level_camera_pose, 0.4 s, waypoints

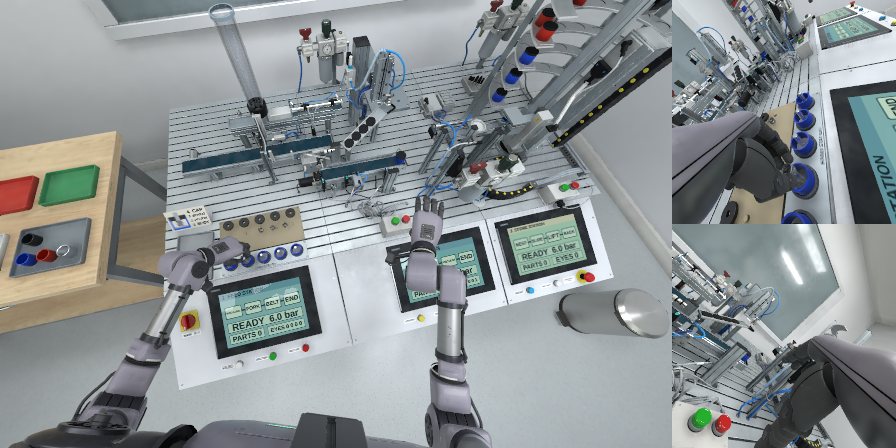R 255 675 281, 27 80 53, 11 -57 81, 96, tips 15 -12 123, 26 105 124, 5 106 125, -16 106 122, -40 102 103. L -329 817 189, 2 100 2, -74 3 -68, 13, tips 15 -32 124, 22 -60 126, 5 -60 125, -12 -42 58, -28 -40 53. Base. Camera 886, 0 93 36, 100 0 0
R564669320527580553511443581096t500500500i500500500m500500500r500500500l500500500 L418704297502600502426503432013t500500500i500500500m500500500r500500500l500500500 B500500500

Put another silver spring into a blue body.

L418709297502600502426503432013t500501500i500499500m500499500
